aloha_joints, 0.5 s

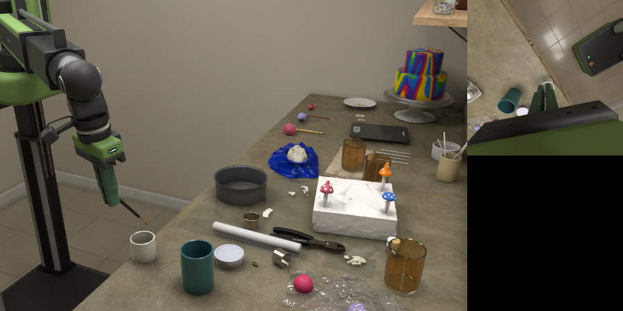R joints 34 205 7 -92 76, 664 -373 183, 4 11 -99, -94 34 0, 6. Torso joints 847. Camera 1236 -1020 638, -38 84 -40, 91 41 0
[0.588, 0.205, 0.117, -1.599, 1.333, 0.05, 0.847]

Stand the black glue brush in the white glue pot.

[0.587, 0.205, 0.114, -1.598, 1.334, 0.00, 0.789]
